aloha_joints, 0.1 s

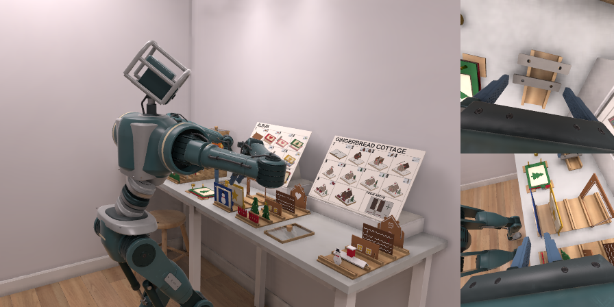R joints 72 70 -72 134 -80 60 -30, 339 -134 152, 7 60 -80, 100 -4 6, 28. L joints 94 31 -116 65 -76 70 119, 579 238 37, 0 0 -100, 100 -5 0, 110. Torso joints 353. Base. Camera -619 -1310 574, 61 77 -20, 79 -61 3
[1.647, 0.534, -2.016, 1.142, -1.332, 1.229, 2.071, 1.00, 1.251, 1.229, -1.262, 2.336, -1.390, 1.045, -0.517, 0.25, 0.353, 0.000, 0.000, 0.000]

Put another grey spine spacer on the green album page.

[1.633, 0.530, -2.018, 1.134, -1.336, 1.219, 2.069, 1.00, 1.251, 1.230, -1.262, 2.336, -1.390, 1.045, -0.517, 0.25, 0.353, 0.000, 0.000, 0.000]
